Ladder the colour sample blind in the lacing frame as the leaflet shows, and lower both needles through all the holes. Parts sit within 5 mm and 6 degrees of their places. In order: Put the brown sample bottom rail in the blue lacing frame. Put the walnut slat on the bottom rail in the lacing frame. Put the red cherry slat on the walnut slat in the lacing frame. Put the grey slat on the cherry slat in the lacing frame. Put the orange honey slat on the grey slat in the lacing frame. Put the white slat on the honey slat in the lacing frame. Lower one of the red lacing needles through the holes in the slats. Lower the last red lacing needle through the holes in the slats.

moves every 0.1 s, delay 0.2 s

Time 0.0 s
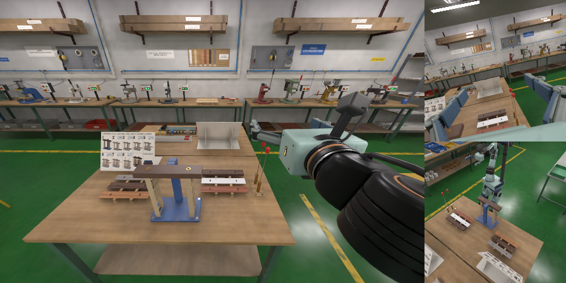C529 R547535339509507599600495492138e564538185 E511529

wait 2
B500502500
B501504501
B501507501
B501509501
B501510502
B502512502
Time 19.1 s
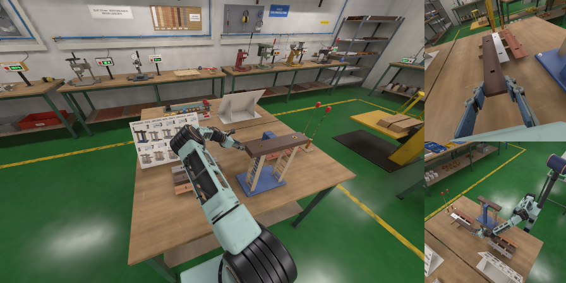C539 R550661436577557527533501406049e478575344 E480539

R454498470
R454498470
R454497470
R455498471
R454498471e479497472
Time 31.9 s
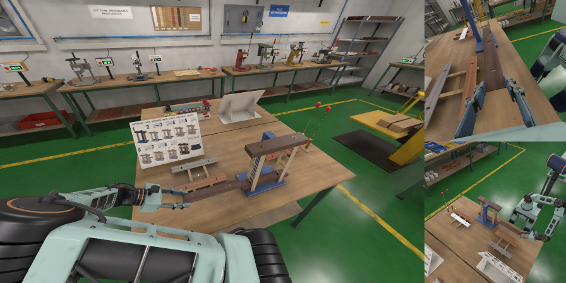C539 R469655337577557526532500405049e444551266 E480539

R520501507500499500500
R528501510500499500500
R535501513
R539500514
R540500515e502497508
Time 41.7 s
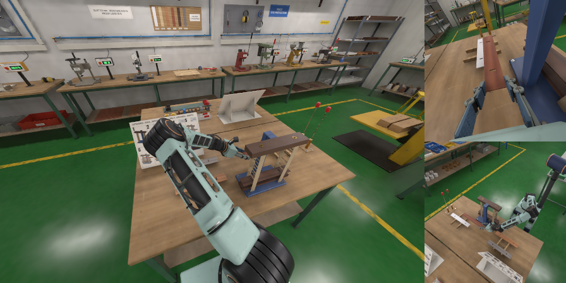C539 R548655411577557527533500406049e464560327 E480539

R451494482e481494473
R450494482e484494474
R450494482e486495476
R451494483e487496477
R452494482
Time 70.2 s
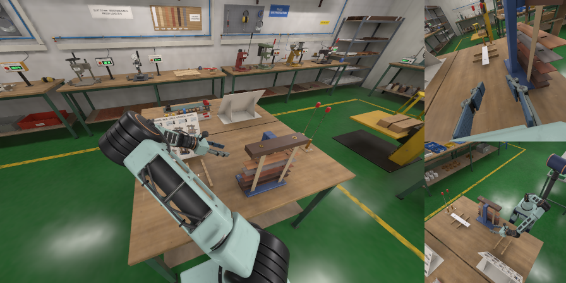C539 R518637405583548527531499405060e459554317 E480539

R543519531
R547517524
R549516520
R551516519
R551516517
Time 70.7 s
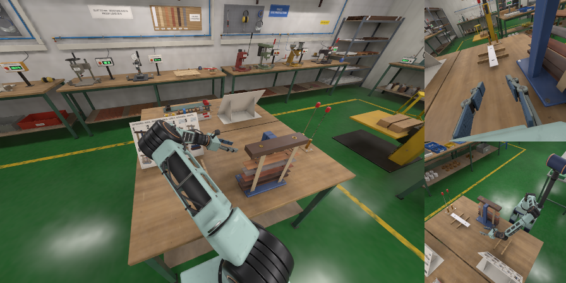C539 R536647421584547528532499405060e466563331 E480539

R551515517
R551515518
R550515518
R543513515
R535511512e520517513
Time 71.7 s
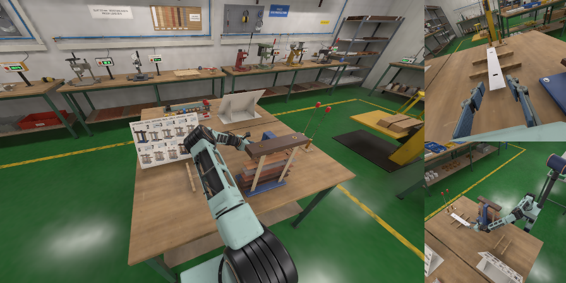C539 R580662437583547529533500405060e491580351 E480539

hold
hold
R502503501
R505507502
R507512502
R508515503
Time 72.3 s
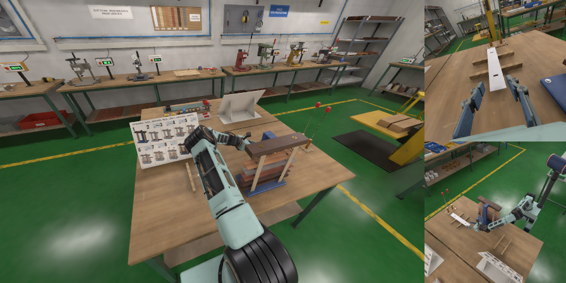C539 R582663437583547529533500406060e492582352 E480539

R508515503
R506514502
R504511501
R503509501
hold
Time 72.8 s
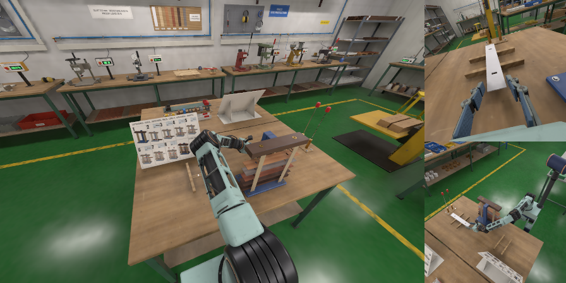C539 R585670438583547529533500405060e495587353 E480539

hold
R500500500500500500481
R500500500
hold
hold
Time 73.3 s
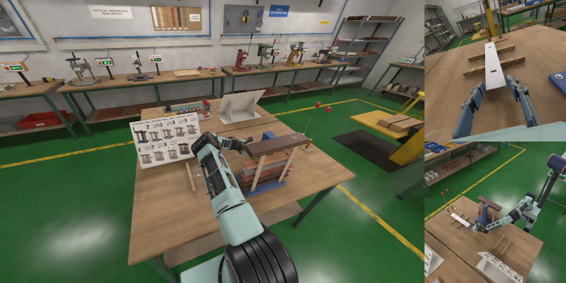C539 R586672439583547529533500406059e496589354 E480539

hold
hold
R500499500
R499496500
R499492500
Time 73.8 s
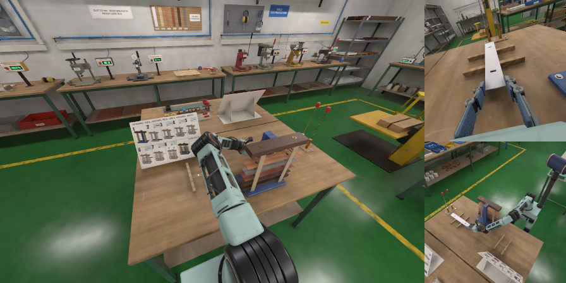C539 R586672439583547529533500406049e496589354 E480539

R499485499
R498481499
R498484500
R499489500
hold
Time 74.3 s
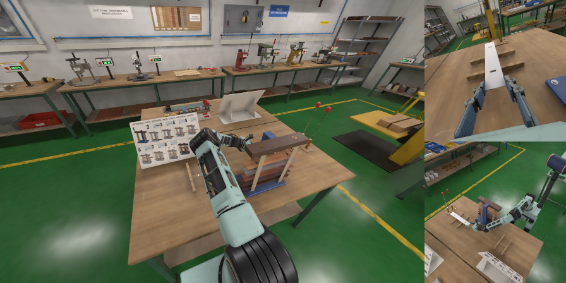C539 R585665438583547529533500406049e495584353 E480539

R499498500
hold
hold
R496498498
R491496496
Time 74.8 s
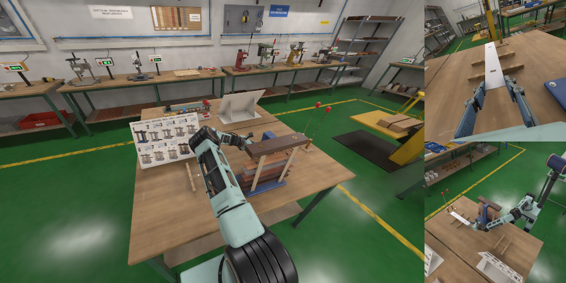C539 R585664438583547529533500406049e494582352 E480539

R482492492
R475489487
R465485483
R459483481
R456482479
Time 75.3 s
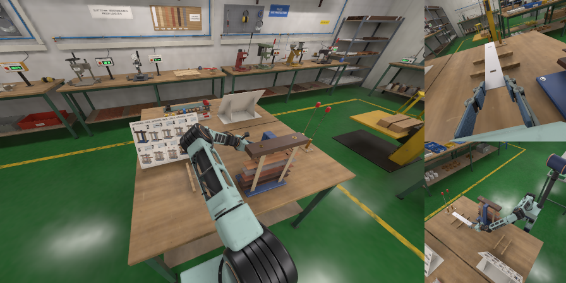C539 R576660434583547529533500406049e488577349 E480539

R456481478e471479475
R456481479
R456481479
R456482478
R455481478
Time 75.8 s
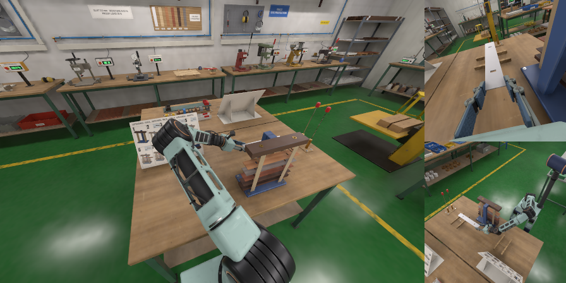C539 R551649422583547530533500406049e472565336 E480539

R456481479
R455481479
R455482479e486487474
R455481479e486489474
R456481479
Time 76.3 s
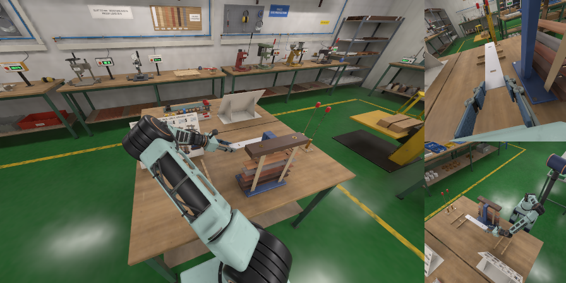C539 R527639411583547529533500406049e462554321 E480539

R455481479
R455481479
R456481479
R456482479
R455482479
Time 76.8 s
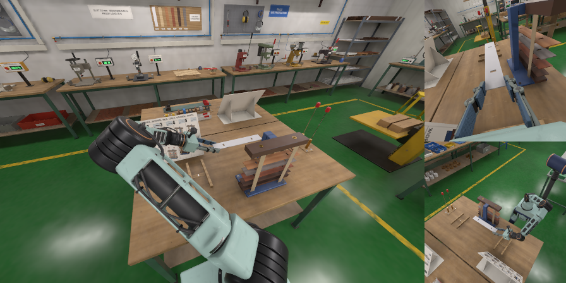C539 R502628399583547529533500406049e457547307 E480539

R455481479
R456481478
R459482475e492501482
R462483471
R471485463
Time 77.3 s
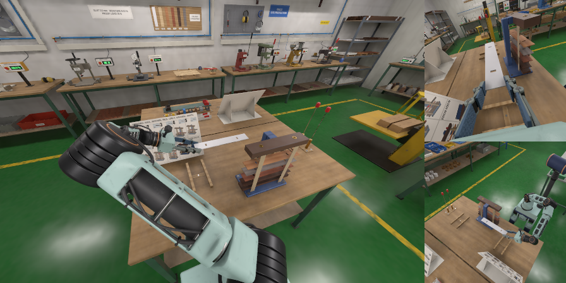C539 R478618387583547529533500406049e454544298 E480539

R481488456
R494491451
R504495450
R511498450
R514499452e514481471
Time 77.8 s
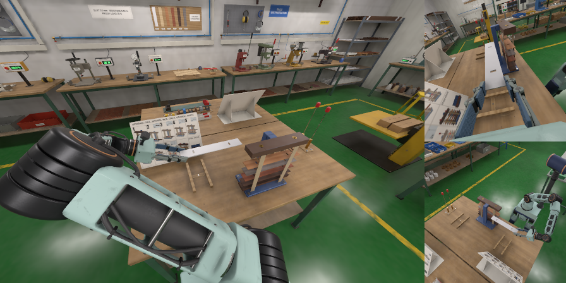C539 R467611361583547530534501406049e456535279 E480539

R514500459
R512500466
R508500478
R505501487
R502501495
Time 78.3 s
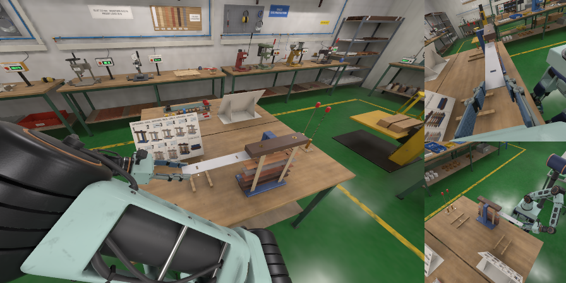C539 R473611341583547530533501406049e462527268 E480539

R500500499
hold
hold
R505500501
R510501503
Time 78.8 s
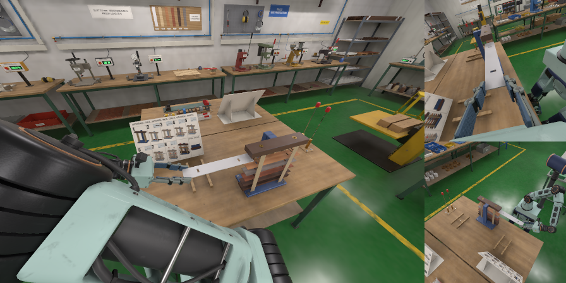C539 R474611339583547529532500405049e463526267 E480539

R518501506500499500500
R525501509
R532500511
R536500513e512491504
R537500513e511491504
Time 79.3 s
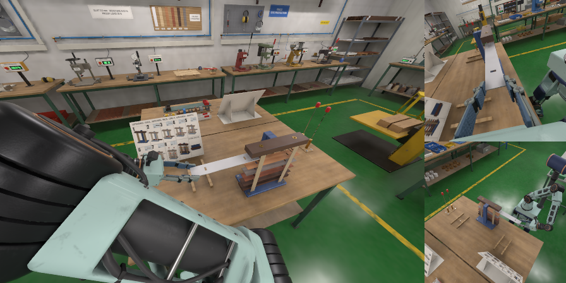C539 R483611342583547529533500406049e466523268 E480539

R537500513e511492505
R538501513
R538501513
R537500513
R537500514
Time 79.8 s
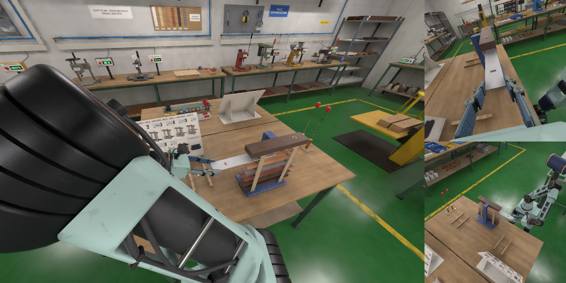C539 R504612349583547529533500406049e473518271 E480539

R537500514
R537500513
R534500511e504498506
R529501510
R524501509
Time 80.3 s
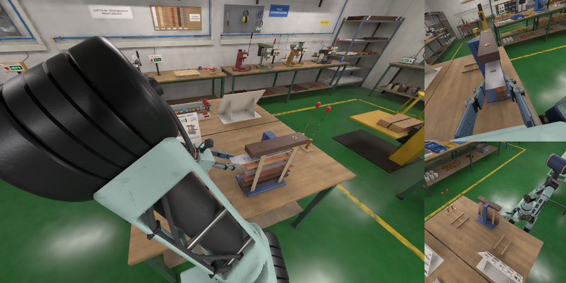C539 R525612356583548529533500406049e479515277 E480539

R521502508
R519502506
R516502506
R513502505
R509502503
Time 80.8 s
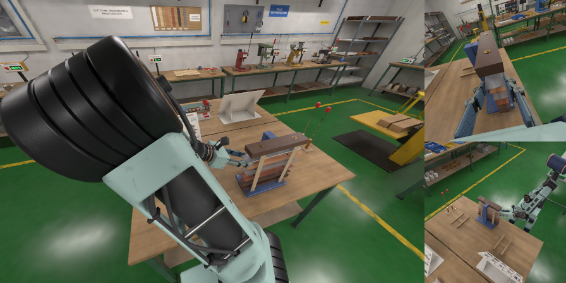C539 R537613361583548529533500406049e480515280 E480539

R504501501
R501500500500500500514
R500500500500500500511
hold
hold
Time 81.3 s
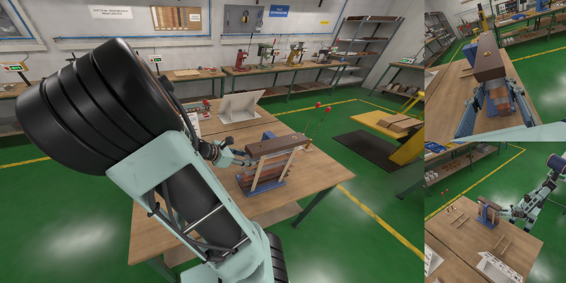C539 R541614362583548529533500406051e479516282 E480539

R499500500
hold
hold
hold
R496499499
R490497497
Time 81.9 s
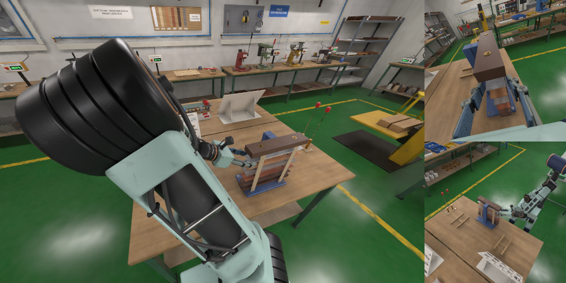C539 R541614362583548529533500406060e479516282 E480539

R481494495
R474491494500500500488
R475490496
R481489501501501501500
R488487508503504503500
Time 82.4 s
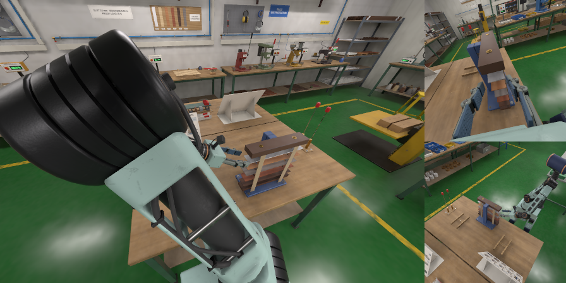C539 R531611360583548530534500406058e481514279 E480539

R493485513505507505500
R495479521506510507500
R495473527508511509500
R497472529508511509500e501502511
R499474528508511508500
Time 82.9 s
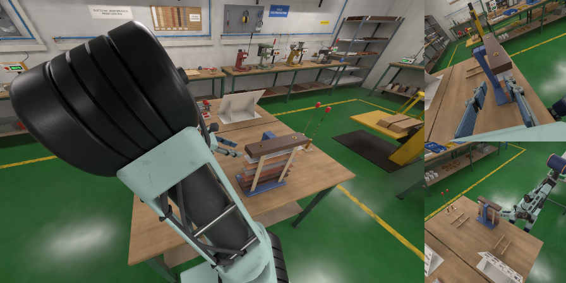C539 R526601367581553524521511403048e484513280 E480539

R501480523506508506500
R504486517505506505500
R505492511505505505500
R504496507505506505500
R506498506506508506500
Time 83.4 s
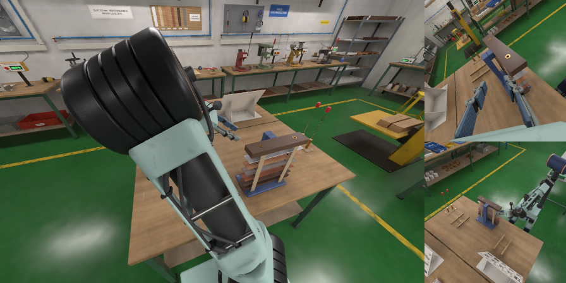C539 R526590379577562517502524403048e484514286 E480539

R509497507507510508500
R514497509508511509500
R517498510509512510500
R517498511509512510500
R517498511509512510500
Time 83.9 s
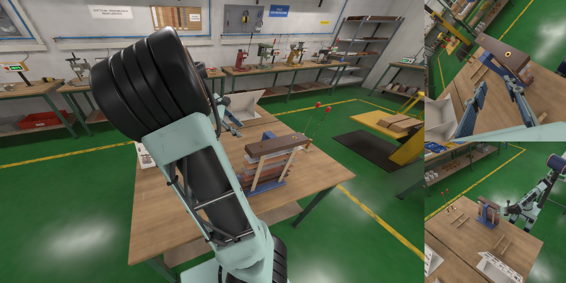C539 R532588383570570512481535408048e487514291 E480539

R518498511509512510500
R518497510509512510500
R518497511510512510500
R518498511510513510500
R518498511509513510500
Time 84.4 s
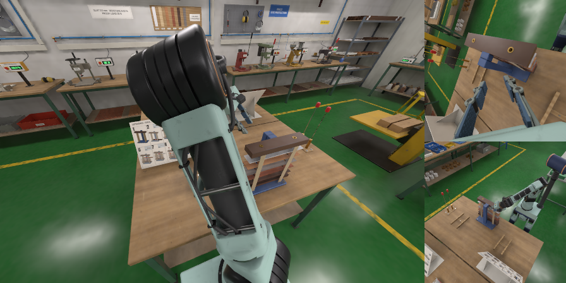C539 R542587390557582510450544425048e493513297 E480539

R518497511509512510500
R518497510509512510500
R517497510509512510500
R517498511509512510500
R517498512509512510500
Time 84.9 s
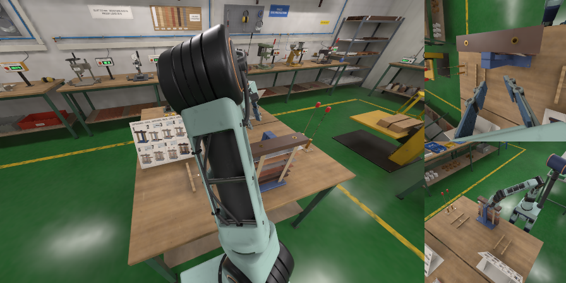C539 R551586395544589512428543446048e498514302 E480539

R518497512510512510500
R519497511510512510500e509501509
R518497510509512510500e509502509
R517498511509512510500
R518498511509513510500
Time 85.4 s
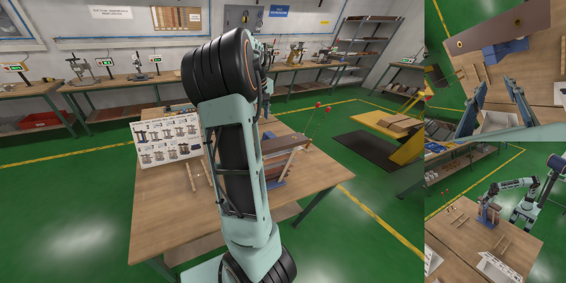C539 R561584401530593519410535472048e504514307 E480539

R518497511509512510500
R518497511509512510500
R518497511509512510500
R517497511509512509500
R517497511509512509500
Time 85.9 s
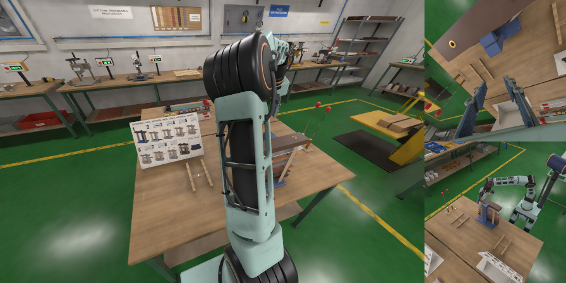C539 R571583407517594529402518500048e512515312 E480539

R515498509508511508500
R513499508507509507500
R508499505505505505500
R505499503503503503500
hold
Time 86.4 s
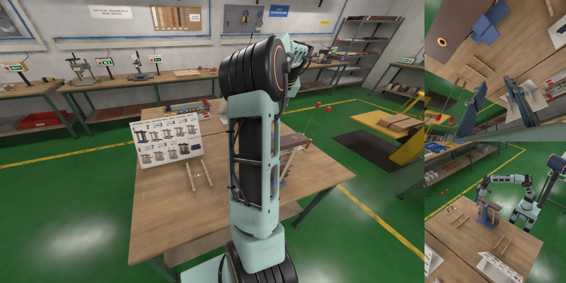C539 R579582413510591540402501521048e519517315 E480539

hold
hold
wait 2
B500498500
B500495500
B500492500
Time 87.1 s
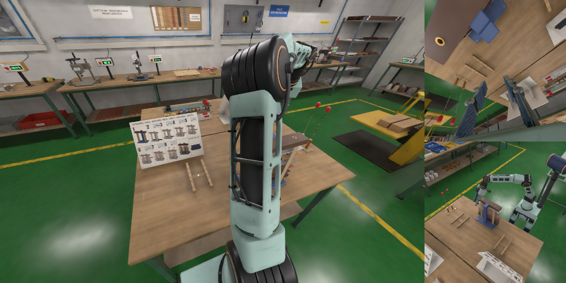C539 R580582413509591541403500522048e519517315 E480539

B500489500
B500487500
B500484500
B500480500
B500477500
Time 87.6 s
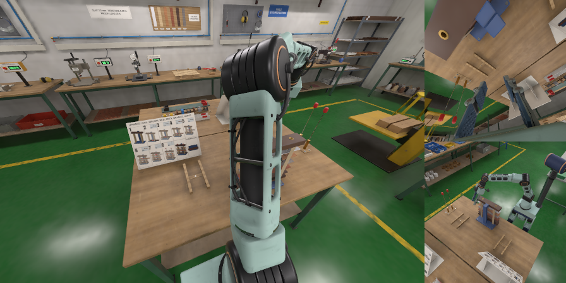C539 R580582413509591541403500522048e519516315 E480539

B500475501
B500473501
B500471500
B500469500
B500467500
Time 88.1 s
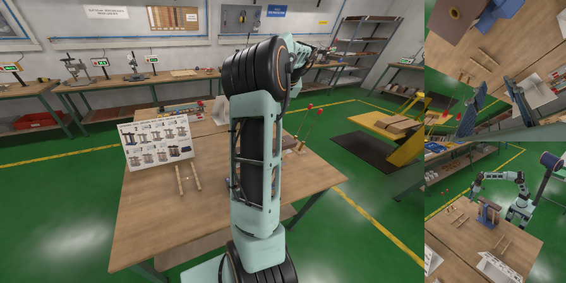C539 R580582413509591541403500522048e518516314 E480539

B500466500
B500464500
B500463501
B500462501
B499461500
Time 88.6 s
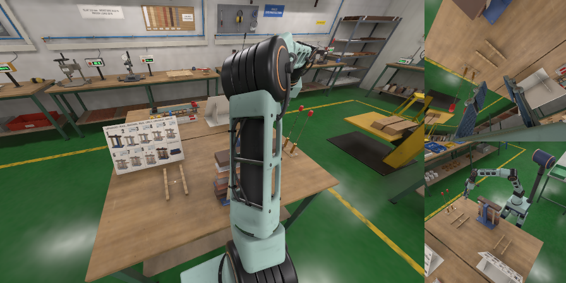C539 R580582413509591541403500522048e518517314 E480539

B499461500
B500461501
B500462501
B500462500
B500463500
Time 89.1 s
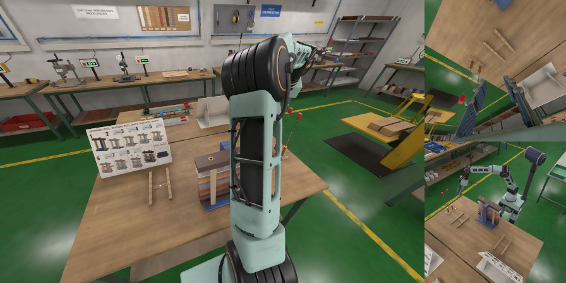C539 R580582413509591541403500522048e520517315 E480539

B500464500
B500465500
B500467501
B500468501
B500469500
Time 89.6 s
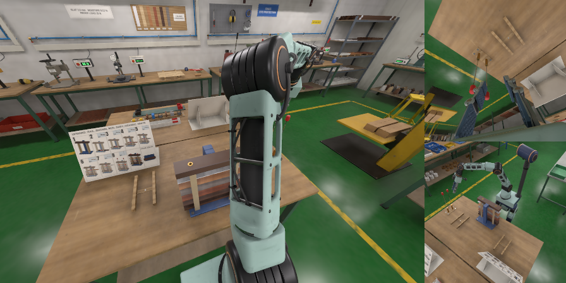C539 R580582413509591541403500522048e518517314 E480539

B500472500
B500474500
B500477500
B500479500
B500482500
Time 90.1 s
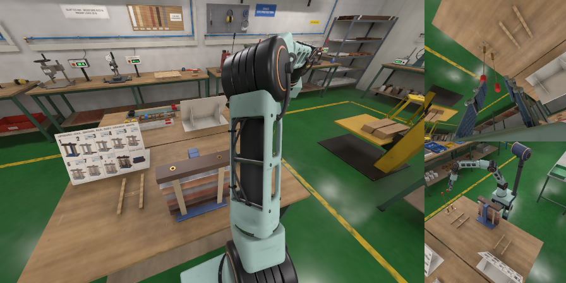C539 R580582413509591541403500522048e518517315 E480539

B500485500
B500488501
B500491501
B500494500
hold
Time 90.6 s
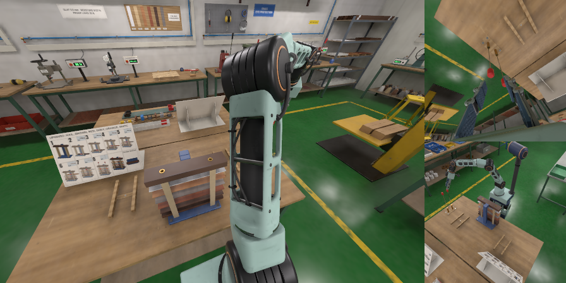C539 R580582413509591541403500522048e519517315 E480539

hold
hold
hold
hold
R501505499
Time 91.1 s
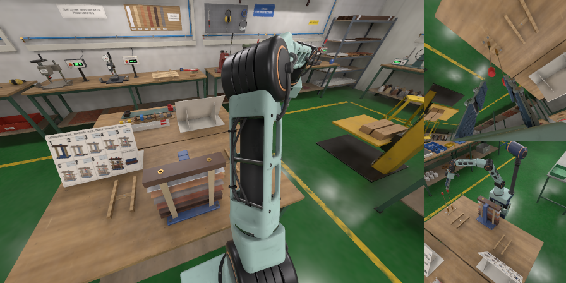C539 R580582413509591541403500522048e520517315 E480539

R501511497
R502517497500501500500
R502520498
R502520501
R502517504
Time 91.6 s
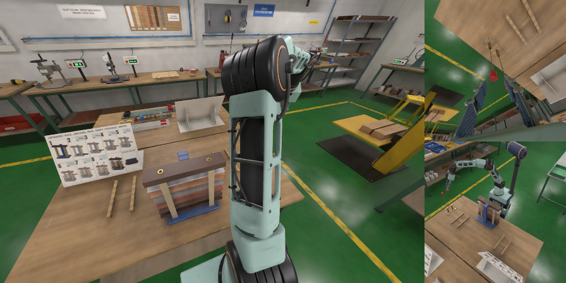C539 R581587412510591541403500523048e519516315 E480539

R502514505
R501511504
R500506502
hold
hold
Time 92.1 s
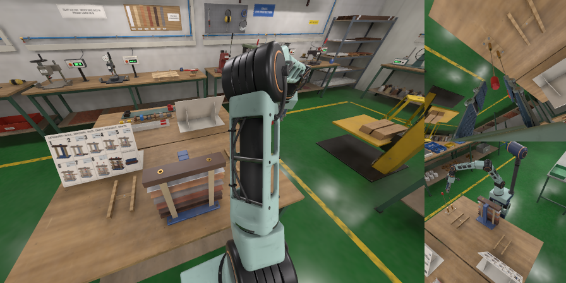C539 R581595414510591541403500523048e520518318 E480539

R500500500500500500465
hold
hold
hold
hold
hold
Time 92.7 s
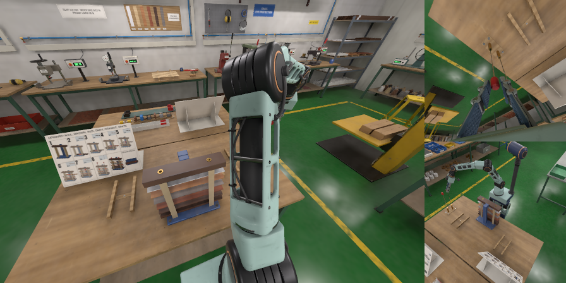C539 R581596414510591541403500523022e520518318 E480539

hold
hold
R500497500500500500490
R500493500
R500485500
R500476500
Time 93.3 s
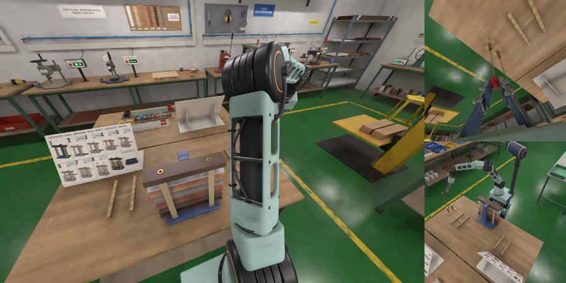C539 R581595414510591541403500523020e520518318 E480539

R500469500
R500466500
R500465500
R501467500e501500500
R501474500
